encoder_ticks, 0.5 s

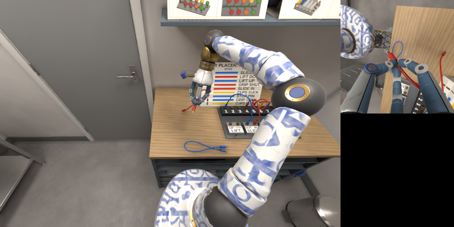R joints 46 45 78 82 -26 99 51, 467 30 286, -33 17 -93, 88 -31 -37, 5, tips 0 -10 146, 10 5 148, -10 6 148. Torso joints 597. Base. Head 0 50. Camera 18 151 737, 64 0 -77, 0 -100 0
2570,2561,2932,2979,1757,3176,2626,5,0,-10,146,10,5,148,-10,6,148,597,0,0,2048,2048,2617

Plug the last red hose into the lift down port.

2574,2555,2944,2972,1737,3206,2568,0,0,-10,146,7,3,147,-7,4,147,597,0,0,2048,2048,2617
